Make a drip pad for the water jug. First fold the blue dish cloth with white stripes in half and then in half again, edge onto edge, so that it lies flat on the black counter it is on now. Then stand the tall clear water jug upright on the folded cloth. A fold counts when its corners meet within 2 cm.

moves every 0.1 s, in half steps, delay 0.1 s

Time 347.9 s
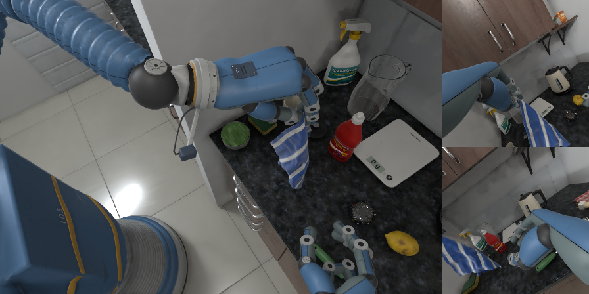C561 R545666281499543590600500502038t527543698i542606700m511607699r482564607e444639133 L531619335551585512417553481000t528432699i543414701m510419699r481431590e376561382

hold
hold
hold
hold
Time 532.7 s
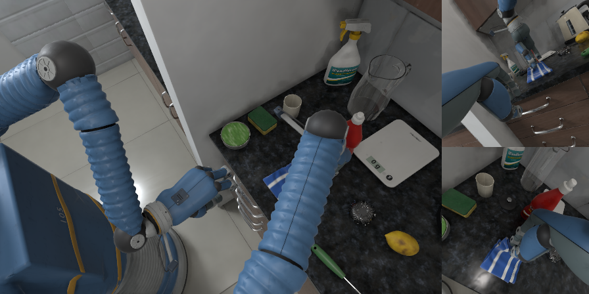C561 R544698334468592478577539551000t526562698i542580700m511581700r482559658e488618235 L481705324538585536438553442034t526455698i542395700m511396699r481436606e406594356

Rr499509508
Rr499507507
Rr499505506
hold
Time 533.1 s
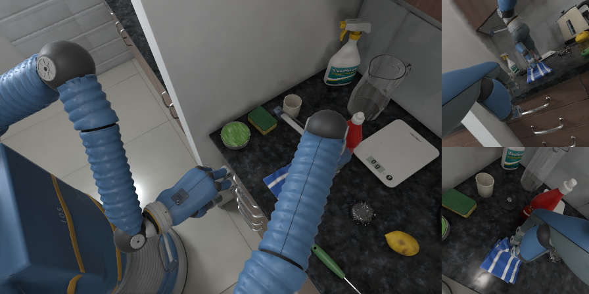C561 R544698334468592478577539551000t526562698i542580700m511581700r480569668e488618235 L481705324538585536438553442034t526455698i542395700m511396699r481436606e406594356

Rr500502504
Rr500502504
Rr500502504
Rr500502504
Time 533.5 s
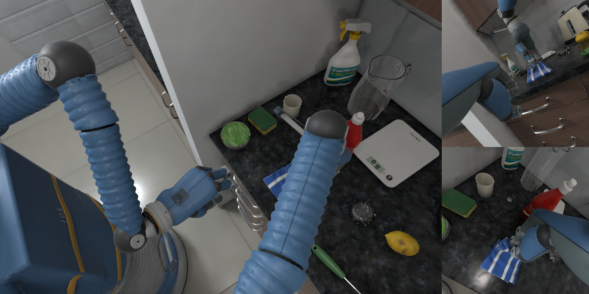C561 R544698334468592478577539551000t526562698i542580700m511581700r480572674e488618235 L481705324538585536438553442034t526455698i542395700m511396699r481436606e406594356

Rr500502504
Rr500502504
Rr499502504
Rr499503504
Rr499503504
Rr500503504
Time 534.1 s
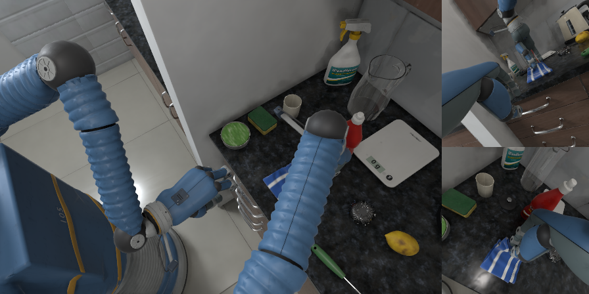C561 R544698334468592478577539551000t526562698i542580700m511581700r479576681e488618235 L481705324538585536438553442034t526455698i542395700m511396699r481436606e406594356

Rr500503504
Rr500503503
Rr500503503
Rr500503503
Rr500503503
Rr499503503
Rr499503503
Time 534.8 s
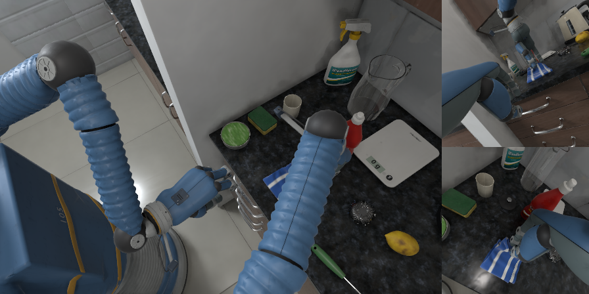C561 R544698334468592478577539551000t526562698i542580700m511581700r479583689e488618235 L481705324538585536438553442034t526455698i542395700m511396699r481436606e406594356

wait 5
R498504501
R497510503
R499518504
R499518506
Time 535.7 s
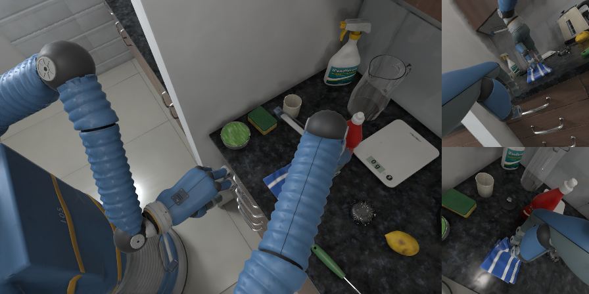C561 R544699334468592478577538551000t526562698i542580700m511581700r478585691e488618235 L481705324538585536438553442034t526455698i542395700m511396699r481436606e406594356

R497512503
hold
hold
hold
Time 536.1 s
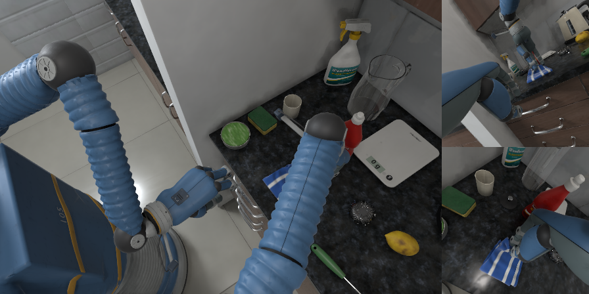C561 R544702335468592478577539551000t526562698i542580700m511581700r478585691e488619236 L481705324538585536438553442034t526455698i542395700m511396699r481436606e406594356

hold
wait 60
R502496500
R504498499
R504498499
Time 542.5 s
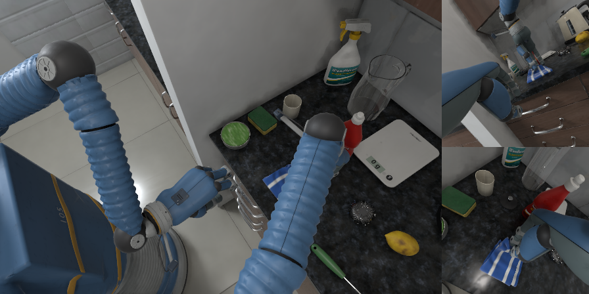C561 R544702335468592478577538551000t526562698i542580700m511581700r478585691e488619236 L481705324538585536438553442034t526455698i542395700m511396699r481436606e406594356

hold
R498496500
hold
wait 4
Rt500498500i500511500m500510499r503476468
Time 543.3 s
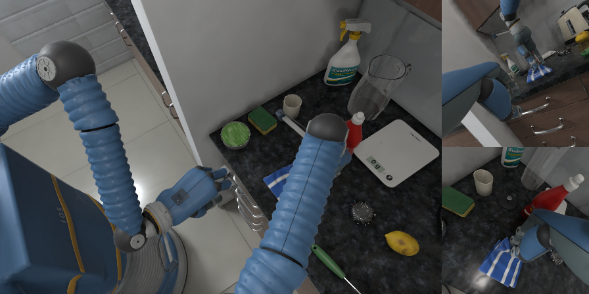C561 R545702334468592478577539551000t526562698i542580700m511581700r478585691e488620236 L481705324538585536438553442034t526455698i542395700m511396699r481436606e406594356

R498494500t501489499i500522498m500522499r504475425
Rt501478499i499531497m500530498r503484427
R498492501i499523499m500522500
R498492501t500491500i500507501m500506500r500503488
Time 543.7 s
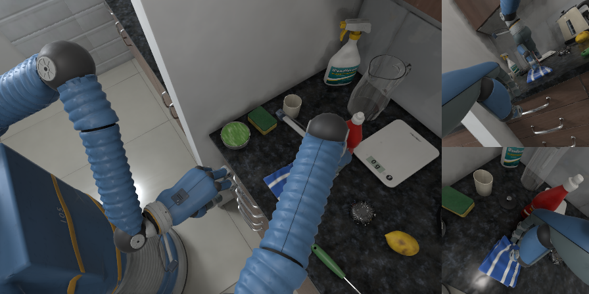C561 R546702334468592478577538551031t527548697i541605698m511606698r482560616e488619236 L481705324538585536438553442034t526455698i542395700m511396699r481436606e406594356

R497492503i501497502m500497501r500502494
R498492501i501495501m500495501r500503495
R498492501t499502501
R498490500
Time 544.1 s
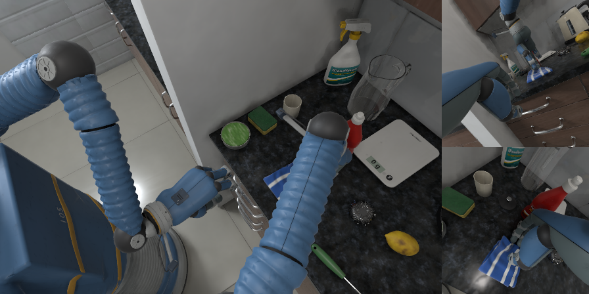C561 R546701335468592478577539551036t527544697i542606699m511606700r482564608e488619237 L481705324538585536438553442034t526455698i542395700m511396699r481436606e406594356

hold
hold
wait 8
R496476499503500497500
R500456494504500493500
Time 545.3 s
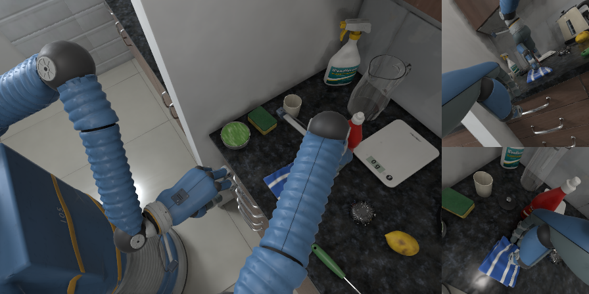C561 R546701335468592478577539551035t526545698i542606699m511605700r482565607e488619237 L481705324538585536438553442034t526455698i542395700m511396699r481436606e406594356

R514438479510502484500
R529430458514504479500
R553434429519506472500
R570440408522508469500e496500369
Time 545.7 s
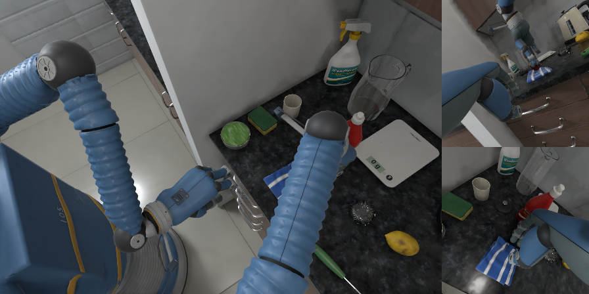C561 R548694332475595482580531552035t526545698i542606699m511605700r482565607e488615230 L481705324538585536438553442034t526455698i542395700m511396699r481436606e406594356

R581458407526506463500
R586476421526504461500
R586488437527502459500
R582496453524502461500
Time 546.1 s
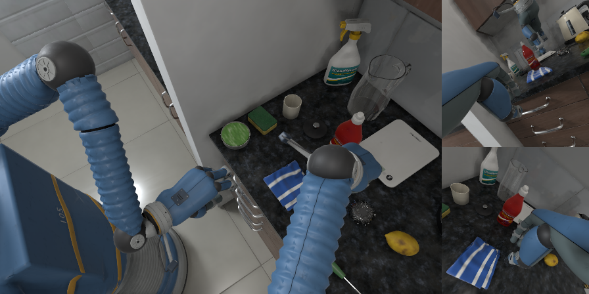C561 R562687319494600495585508552035t526545698i542606699m511605700r482565607e487614208 L481705324538585536438553442034t526455698i542395700m511396699r481436606e406594356

R560498468518500469500
hold
R510496494
hold
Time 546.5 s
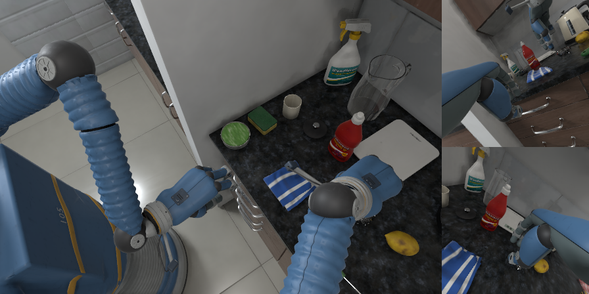C561 R574686314512599507585487551035t526545698i542605699m511605700r482565607e485618196 L481705324538585536438553442034t526455698i542395700m511396699r481436606e406594356

hold
hold
R474500504489500512500t500491500i500508501m500508500
R451502508478500523500t500483500i500516501m500517500
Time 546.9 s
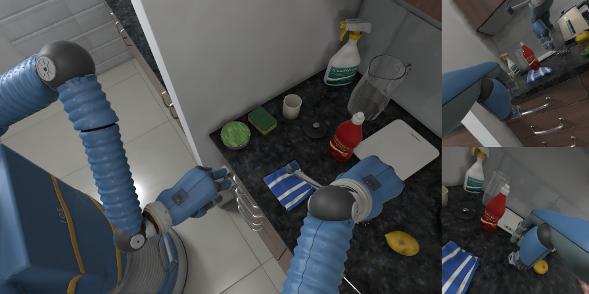C561 R574686314513599507585486551035t526545698i542606699m511605700r482565607e485618195 L481705324538585536438553442034t526455698i542395700m511396699r481436606e406594356

R429504513469500533500t500482500i500518500m500518500
R420506515464500536500e514480598
R418506513464498538500
R420508513464498538500i500501500
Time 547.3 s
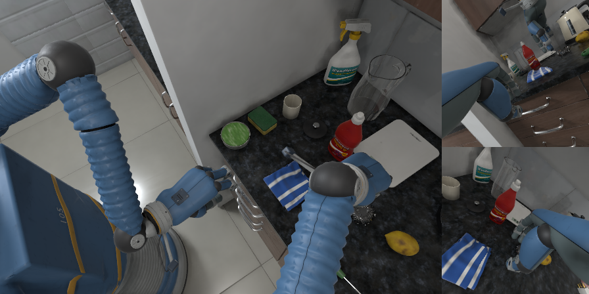C561 R564688314496600492585508552072t526526698i542624700m511624700r482565607e486614204 L481705324538585536438553442034t526455698i542395700m511396699r481436606e406594356

R428512515467498533500
R436518517475498525500
R449526516484498515500
R459532514
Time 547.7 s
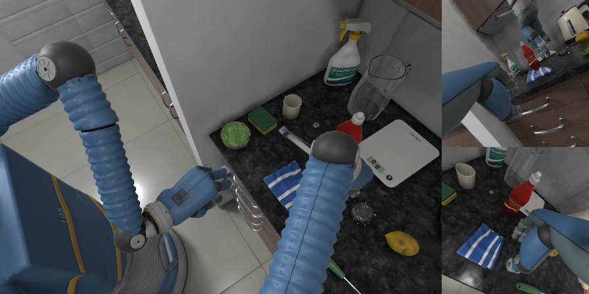C561 R552690315479595476581530549073t526525698i542625700m511624700r482565607e487612218 L481705324538585536438553442034t526455698i542395700m511396699r481436606e406594356

R468536513495500503500
R472536514
R479526511
hold
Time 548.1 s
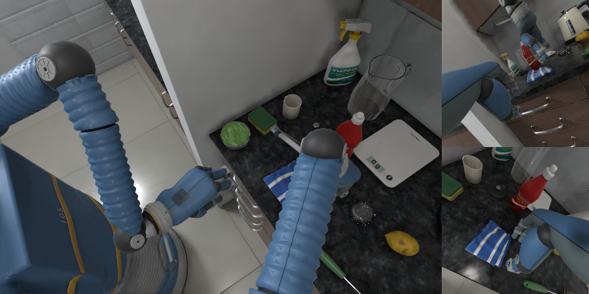C561 R547697317477594473581534548073t526525698i542625700m511624700r482565607e488613221 L481705324538585536438553442034t526455698i542395700m511396699r481436606e406594356

hold
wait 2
R498500500
R498504501
R498508501
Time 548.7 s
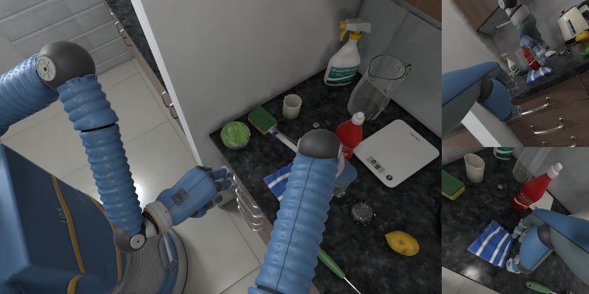C561 R546698318477594473581534549073t526525698i542625700m511624700r482565607e488614221 L481705324538585536438553442034t526455698i542395700m511396699r481436606e406594356

R498508501
R498506501
hold
hold
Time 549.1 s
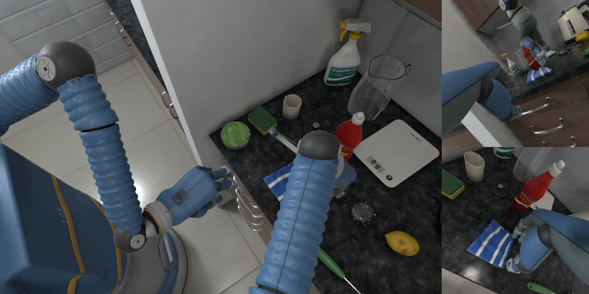C561 R546700318477594473581534548073t526525698i542625700m511624700r482565607e488615221 L481705324538585536438553442034t526455698i542395700m511396699r481436606e406594356

hold
hold
R494498499
hold
R495498497
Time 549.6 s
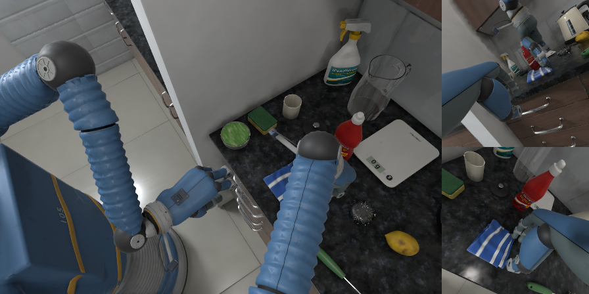C561 R546700318477594473581534548073t526525698i542624700m511624700r482565607e488615221 L481705324538585536438553442034t526455698i542395700m511396699r481436606e406594356

hold
R495498497
R493498494
R492498492
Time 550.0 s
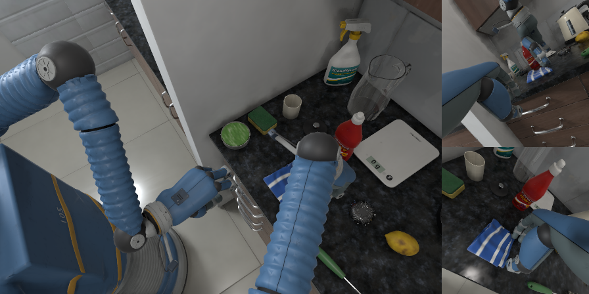C561 R546700317477594473581533549073t526525698i542624700m511624700r482565607e488615220 L481705324538585536438553442034t526455698i542395700m511396699r481436606e406594356

R492498490
R495498488
R495498488
Ri500501500
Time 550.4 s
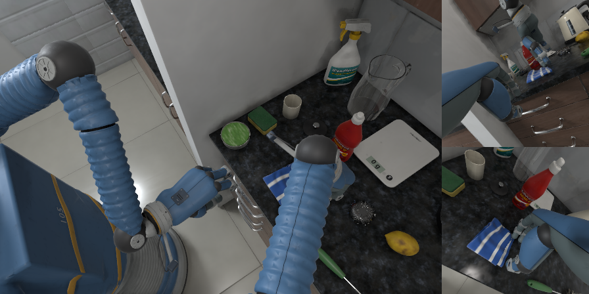C561 R545700316477594474581533549073t526525698i542624700m511624700r482565607e488615219 L481705324538585536438553442034t526455698i542395700m511396699r481436606e406594356

hold
R496498499
R496498499
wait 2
R496482499
R500468500500500500500
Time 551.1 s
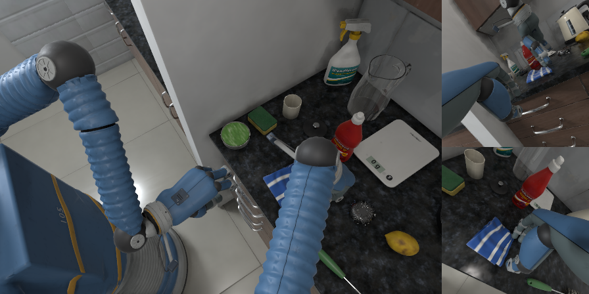C561 R545700315477594474581533549073t526525698i542624700m511624700r482565607e488615218 L481705324538585536438553442034t526455698i542395700m511396699r481436606e406594356

R513454499505500495500
R532448498512500486500
R553452493520500478500
R573460487528500470500
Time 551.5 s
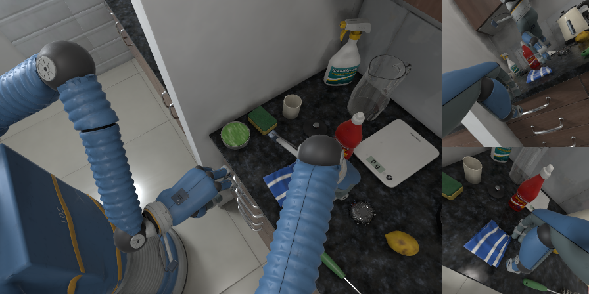C561 R548694315481595477582529550073t526525698i542625700m511624700r482565607e487613216 L481705324538585536438553442034t526455698i542395700m511396699r481436606e406594356

R586466485534502465500
R590468486536502464500i500499500
R592468486536502462500e494540424
R585468488536500464500
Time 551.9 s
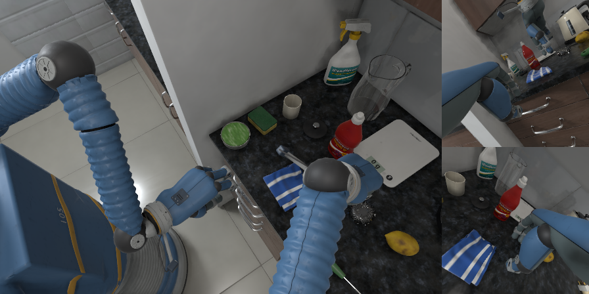C561 R563690314498600493585505552073t526525698i542625700m511625700r482565607e486614205 L481705324538585536438553442034t526455698i542395700m511396699r481436606e406594356

R562476493527500474500
hold
R510492500
hold
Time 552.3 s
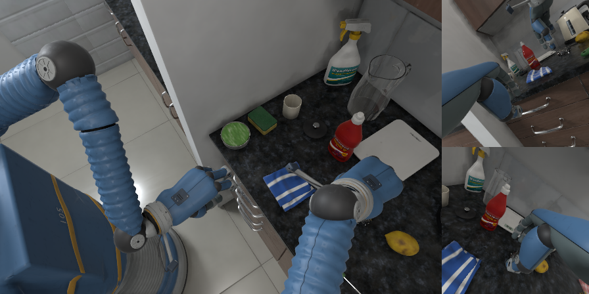C561 R574686313511599507585487552073t526525698i542624700m511625700r482565607e485618195 L481705324538585536438553442034t526455698i542395700m511396699r481436606e406594356

hold
hold
Rt500498500i500502501
Rt500490502i499513503m500507501r499498507
Rt500475501i497525502m499521501r498501537
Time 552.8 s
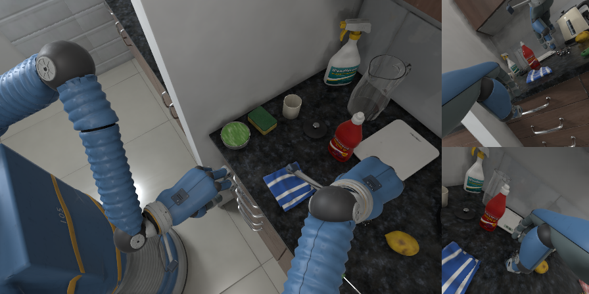C561 R574686313512599507585486551073t526525698i542625700m511625700r482565607e485619195 L481705324538585536438553442034t526455698i542395700m511396699r481436606e406594356

Rt501470500i496536498m497530502r496543578
Rt501469497i496525497m497530500r497584577
Rt501479497m497524498r498598545
Ri499506498r500564509
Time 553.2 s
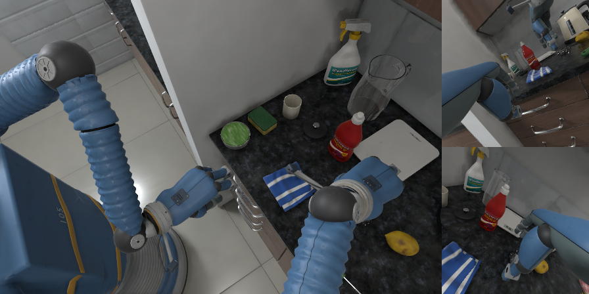C561 R574687313512599507585486551138t526493699i538661700m508654702r478601685e485619195 L481705324538585536438553442034t526455698i542395700m511396699r481436606e406594356

Rt500496499r500527498
Ri500504499r500509498
hold
R496494501500500498500t500509502i500494501m500497500r500498500 L495496503
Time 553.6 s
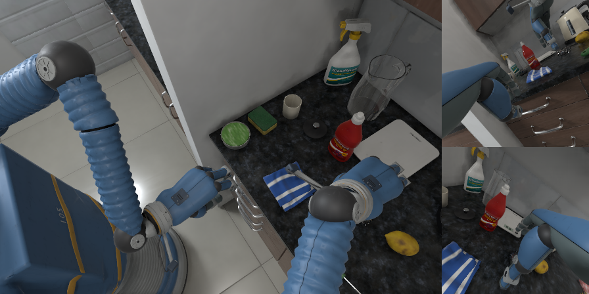C561 R574686313512599507585486551154t527482696i537667698m507668699r478666694e485619195 L481705324538585536438553442034t526455698i542395700m511396699r481436606e406594356

R477484511494494490500t500512502i500490502m500489500r500489500 L469492525497510503500
R453470523489486479500t500508502i500494502m500494500r500492500 L431486555491522510500
R429458536481480468500t499500500i500498500m500499500r500499500 L399480584488532516500e436432657
R419450544478476464500t500499500i500498500m500499500r500498500 L380478600484536521500e409414673
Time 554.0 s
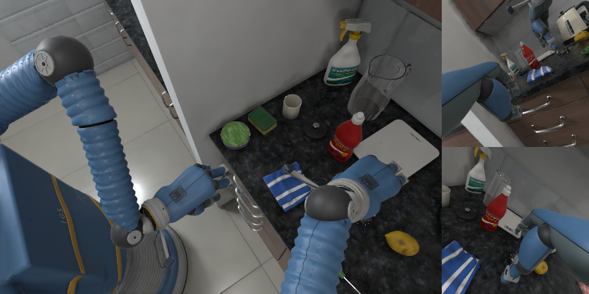C561 R572685314516599506583484554141t527493698i537660700m507660699r478659694e484618194 L478705327538586534435551444034t526455698i542395700m511396699r481436606e404591361

R418452545476474465500t500513502i500494501m500495500 L377484603484536523500e389402656
R423456545475474467500t500500499i500501499m500498500r500499500 L380490602485532525500
R426460547475474467500t500502500i500499500m500499500r500499500 L384496601487530526500
R430462550475474467500t500511501i500492500m500496500 L386498599490528524500
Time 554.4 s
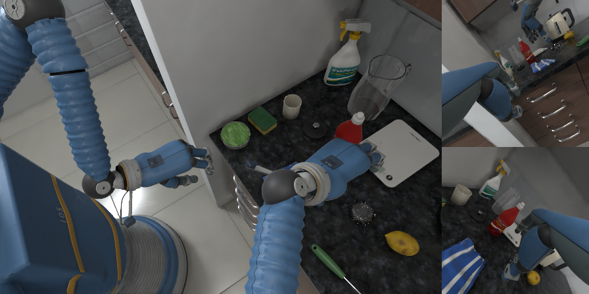C561 R561677321536593498571474566132t526499700i537656701m507658699r478658694e483613194 L460702342535592519420540456034t526455698i542395700m511396699r481436606e389576386

R433462555476474465500t501500500i500501500m500499500e504478540 L413498577491520518500
R436464556476474465500t500508501i500496501m500496500e505480545 L445498546
R442466560476474465500t500491498i500504499m500501500e506482549
R448472559475474467500e507480555 L493498502501500504500
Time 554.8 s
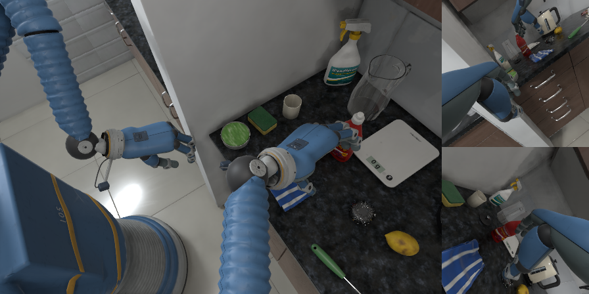C561 R552671329554584493555471578129t527500699i537655701m507656699r478657694e483609199 L445703354528596510411529466034t526455698i542395700m511396699r481436606e370570407

R450476566475474467500m500501500e506478559
R448476569478474466500e505480563
R447476571478474466500e504482565
R447478571478474464500e503484563 L496496501
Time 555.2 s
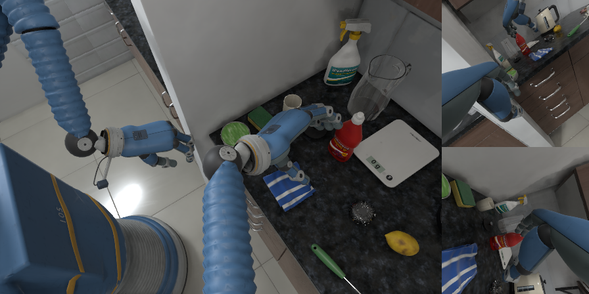C561 R545667338570571492538473589136t526494698i537656700m507656699r478657694e484605207 L444703355526596510410527466034t526455698i542395700m511396699r481436606e369569407

R458480570478474464500e502486565
R468484570478474464500e502490565
R484486579478474466500e501494568
R501490587478474466500e502498575
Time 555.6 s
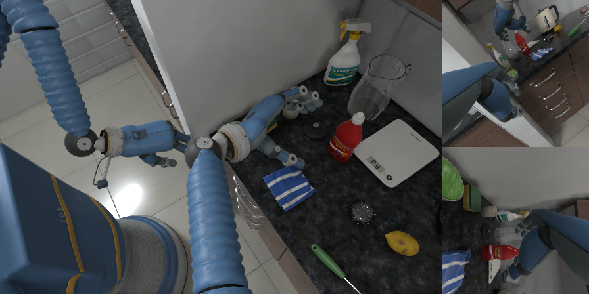C561 R539663350584554495520478596136t526494698i537656700m507656699r478657694e484602216 L444703355526596510410527466034t526455698i542395700m511396699r481436606e369569407

R520494594478472464500e501504577 L498498501
R535498598478472464500e503514577
R548502595478472464500e502516575
R556506590480472464500e495504577
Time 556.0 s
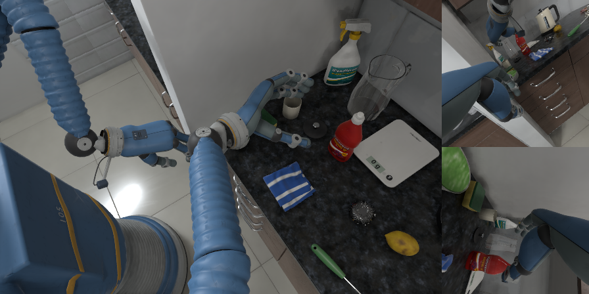C561 R542661364593536501503489599136t526494698i537656700m507656699r478657694e484601228 L444703355526596510410528466034t526455698i542395700m511396699r481436606e369569407

R564508582485478471500
R572508574492484483500
R580506566
R586508559e501538562
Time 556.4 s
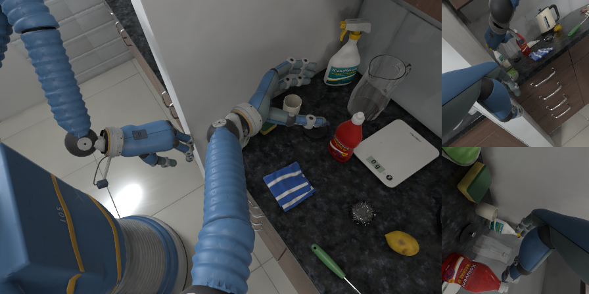C561 R552662379597521509491500600136t526494698i537656700m507656699r478657694e483601241 L444703355526596510410528466034t526455698i542395700m511396699r481436606e369569407

R589508555e503550561
R590510552
R591510550e494544573
R587508549e488538580
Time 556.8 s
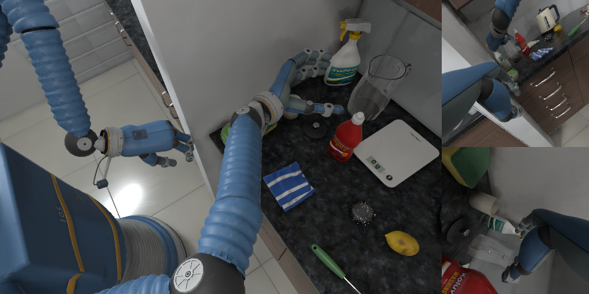C561 R566664389597521510490501599136t526494698i537656700m507656699r478657694e482605251 L444703355526596510410528466034t526455698i542395700m511396699r481436606e369569407

R565504537
R536500521
R513496507
hold
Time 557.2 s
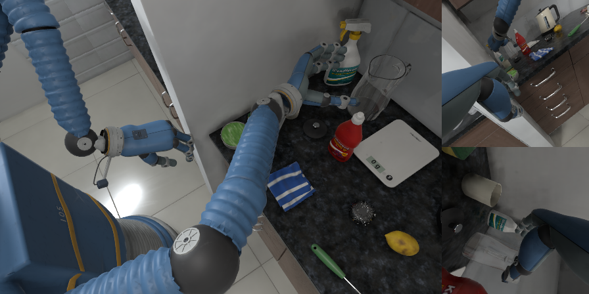C561 R578666396597521510490501599136t526494698i537656700m507656699r478657694e480608261 L444703355526596510410528466034t526455698i542395700m511396699r481436606e369569407

hold
hold
hold
hold
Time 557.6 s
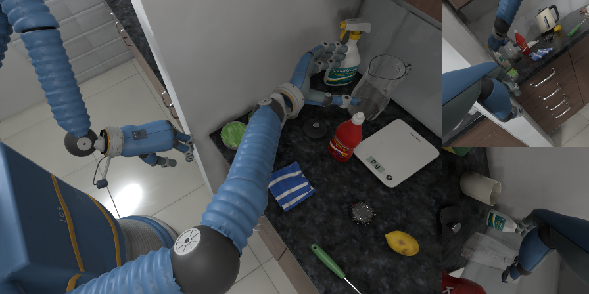C561 R579665396597521511489500599136t526494698i537656700m507656699r478657694e480609260 L444703355526596510410528466034t526455698i542395700m511396699r481436606e369569407

R500496498
hold
hold
R499498498
hold
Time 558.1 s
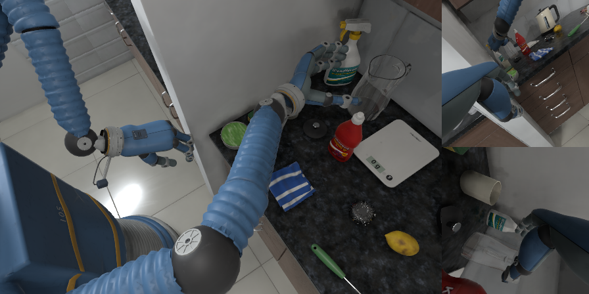C561 R579665396597521511489500599136t526494698i537656700m507656699r478657694e480609260 L444703355526596510410528466034t526455698i542395700m511396699r481436606e369569407

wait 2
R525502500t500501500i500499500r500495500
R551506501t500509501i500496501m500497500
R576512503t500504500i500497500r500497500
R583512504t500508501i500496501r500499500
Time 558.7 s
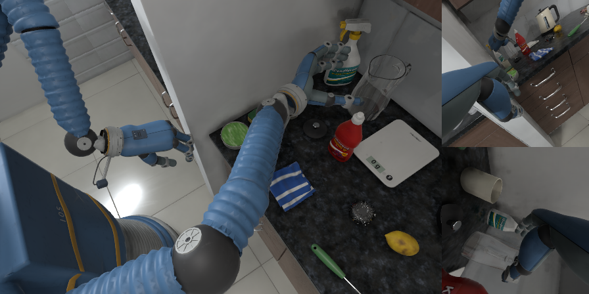C561 R582666396597521511489500599133t527496698i537655700m507656699r478653694e480610261 L444703355526596510410528466034t526455698i542395700m511396699r481436606e369569407

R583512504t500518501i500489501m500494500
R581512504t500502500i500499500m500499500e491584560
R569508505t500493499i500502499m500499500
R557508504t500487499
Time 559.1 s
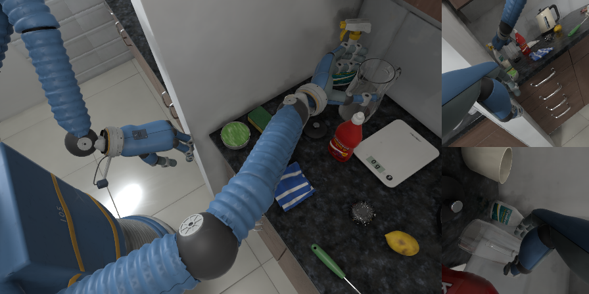C561 R596669397597521510489500599112t527511699i537646701m507650699r478653694e479618268 L444703355526596510410528466034t526455698i542395700m511396699r481436606e369569407

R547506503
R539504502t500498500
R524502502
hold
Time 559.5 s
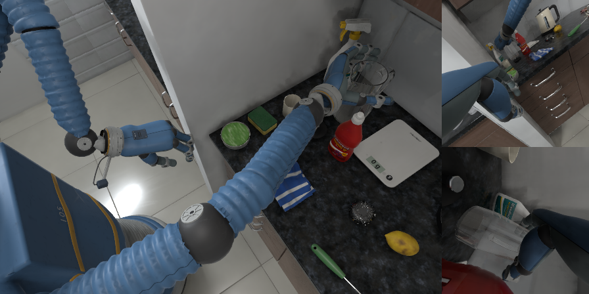C561 R605671398597522511489500599128t526498698i537651700m507651699r478653694e477626275 L444703355526596510410528466034t526455698i542395700m511396699r481436606e369569407

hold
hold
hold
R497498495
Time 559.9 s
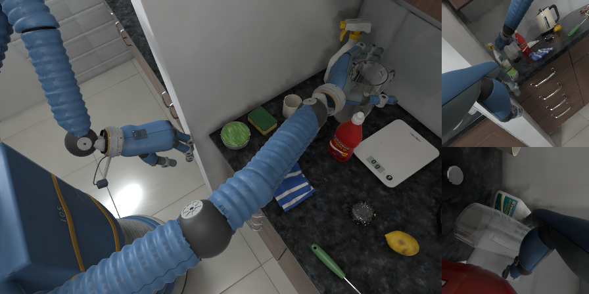C561 R607671398597521511489500599128t526498698i537651700m507651699r478653694e477628277 L444703355526596510410528466034t526455698i542395700m511396699r481436606e369569407

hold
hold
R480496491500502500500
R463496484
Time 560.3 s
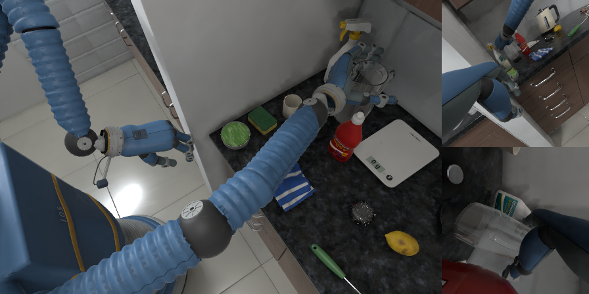C561 R608671398597521511489500599128t526498698i537651700m507651699r478653694e477629277 L444703355526596510410528466034t526455698i542395700m511396699r481436606e369569407

R449498481500504500500
R443500480500504500500e513478464
R441504479
R445502480498504500500
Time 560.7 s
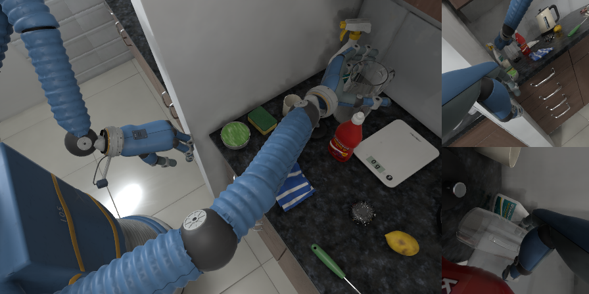C561 R601671396597520510490499600128t526498698i537651700m507651699r478653694e479623270 L444703355526596510410527466034t526455698i542395700m511396699r481436606e368569407

R459500483
hold
hold
R497500497500502502500
